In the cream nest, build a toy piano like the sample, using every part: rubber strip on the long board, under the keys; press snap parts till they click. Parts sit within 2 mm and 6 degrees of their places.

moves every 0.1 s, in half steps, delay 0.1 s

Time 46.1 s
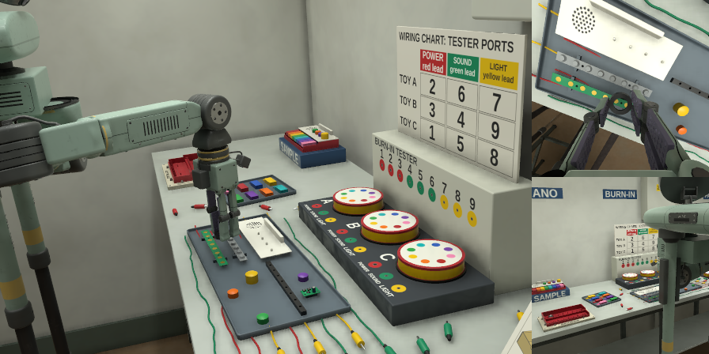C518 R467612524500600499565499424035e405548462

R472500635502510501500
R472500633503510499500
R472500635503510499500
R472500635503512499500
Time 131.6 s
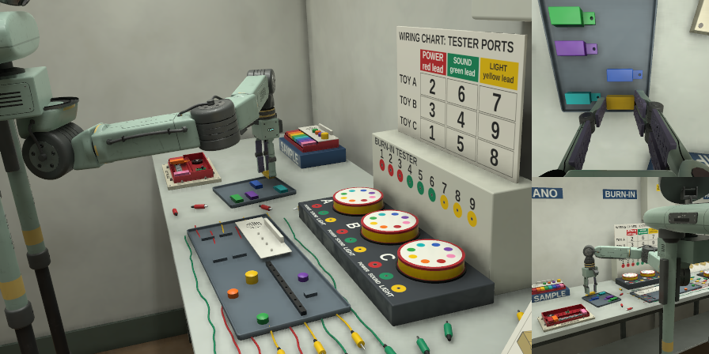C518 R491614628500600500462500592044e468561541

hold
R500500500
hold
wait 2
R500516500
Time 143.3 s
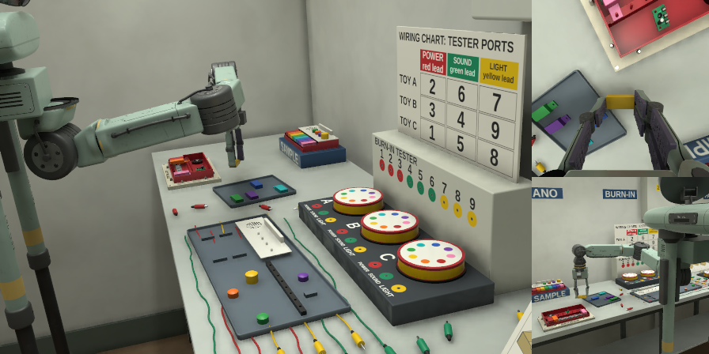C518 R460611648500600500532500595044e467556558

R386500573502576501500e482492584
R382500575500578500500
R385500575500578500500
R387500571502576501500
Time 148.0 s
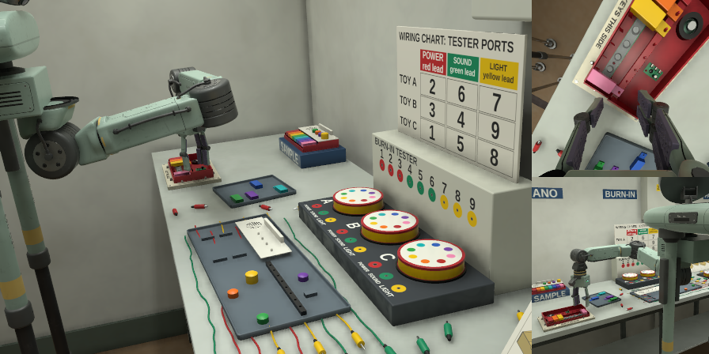C518 R440613641500600501553499585054e467556550

R579500382497426501500
R579500382497426501500
R578500384498428499500
R574502389498430499500
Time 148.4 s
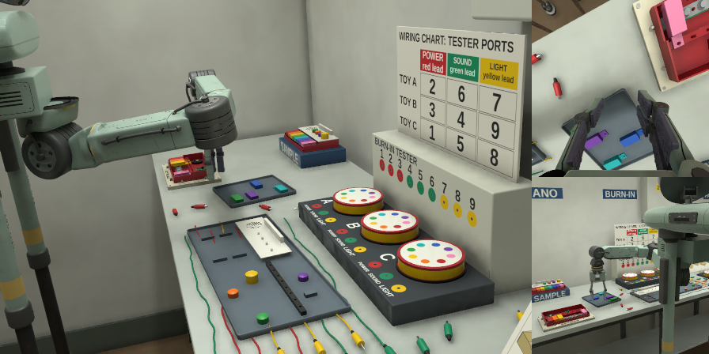C518 R456612616500600501503499600054e465561523

R564502404498440499500
R549504427498454499500
R532512456498470499500
R516520479497486501500
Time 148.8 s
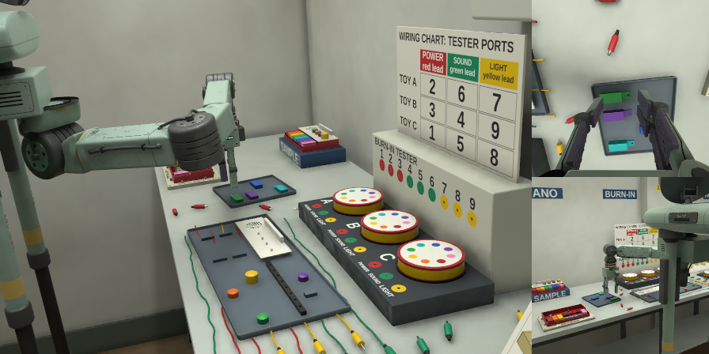C518 R469614597500600501463499593054e460565508

hold
R500506500
hold
hold
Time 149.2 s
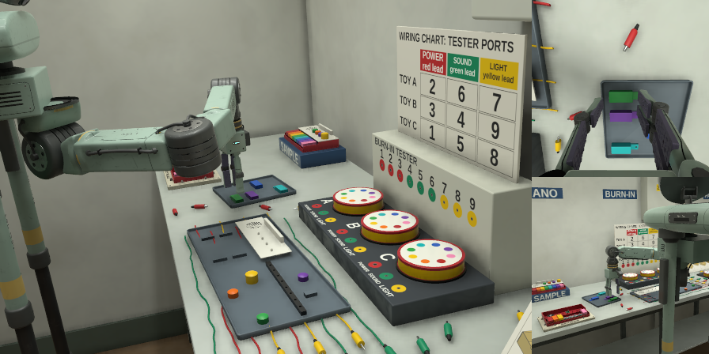C518 R469616597500600500462500592054e460565508

hold
R500508500
R499518502
R499526502
R499526502
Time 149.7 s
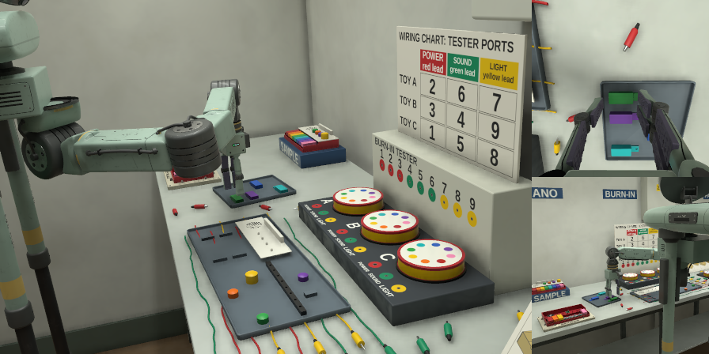C518 R469618597500600500462500592054e460567508

R500518500
R500510500
R500504500
hold
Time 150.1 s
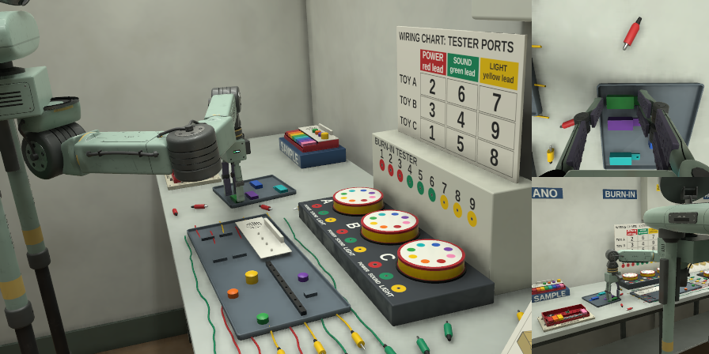C518 R469621597500600500462500592054e460568508

R500500500500498500485
hold
hold
hold
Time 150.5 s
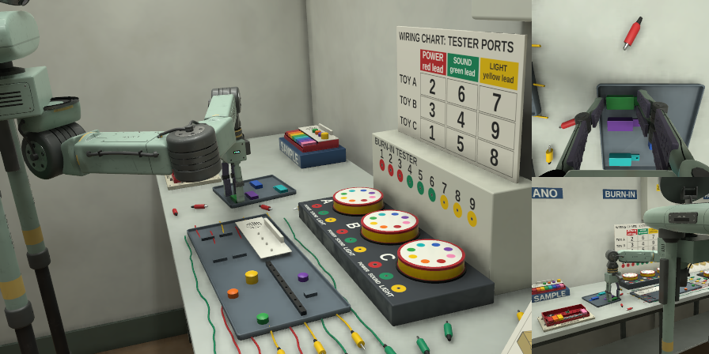C518 R469622597500600500461500592045e460568508

hold
hold
R500500500500500500494
hold
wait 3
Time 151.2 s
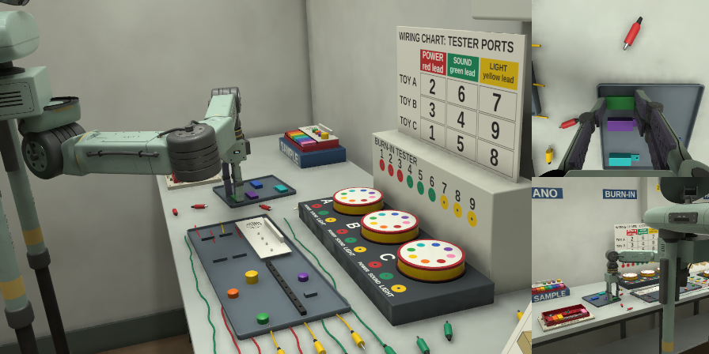C518 R469621597500600500461500592044e460568508

R500484500
R500466500
R500454500e501482503
R500456500e501484503
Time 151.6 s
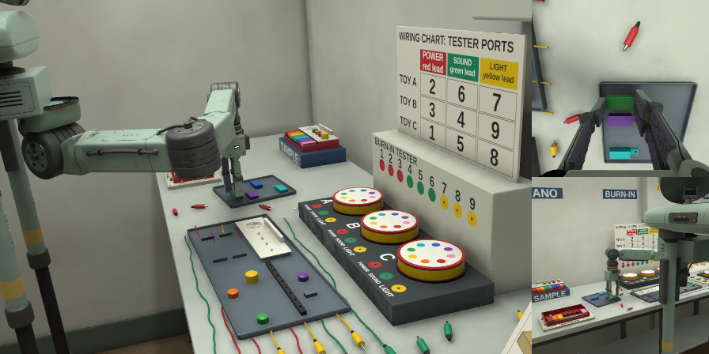C518 R469615597500600500461500592044e460565508

R500472500e501490503
hold
hold
hold
hold
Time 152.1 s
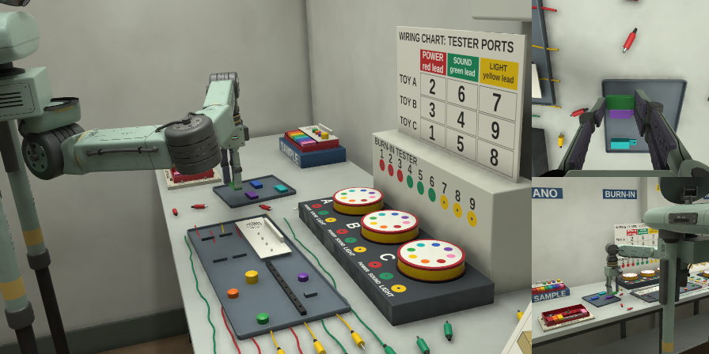C518 R469612597500600500461500592044e461564508

R500516500
R501530498
R499538497
R499534497
R498526499
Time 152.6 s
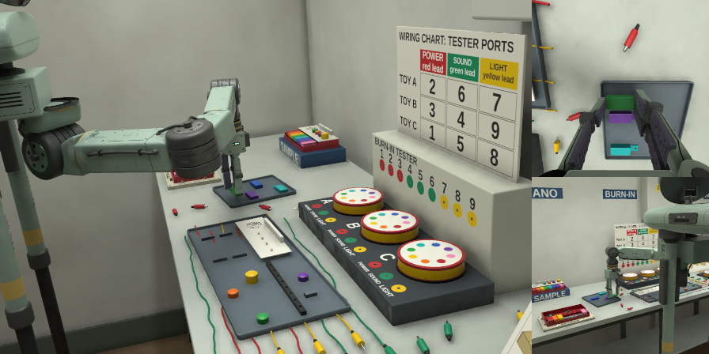C518 R469619597500600500461500592044e460567508

R500516500
hold
R500502500500500500515
R500500500500500500510
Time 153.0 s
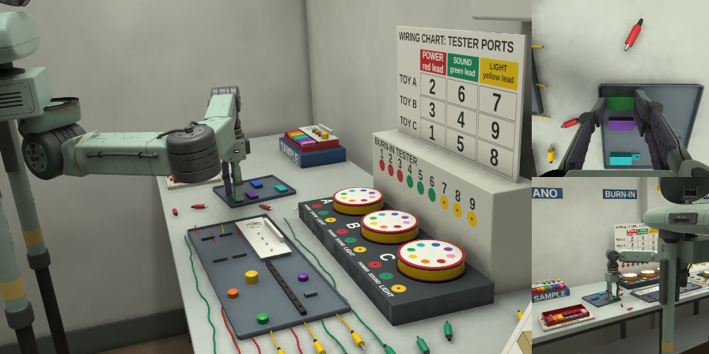C518 R469621597500600500461500592046e460569507

hold
hold
hold
hold
R500494500
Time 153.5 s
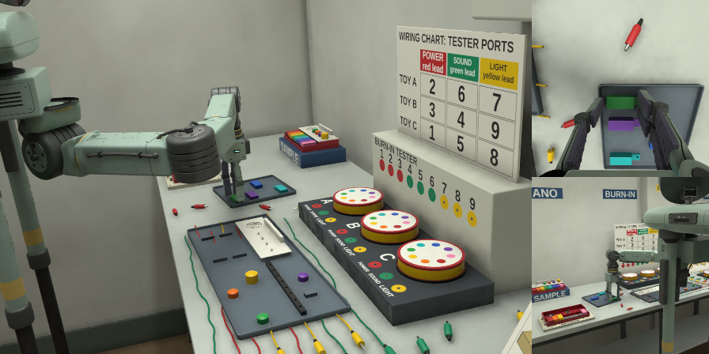C518 R469621597500600500461500592054e460569507

R500488500
R501476503
R501470503
R501476503
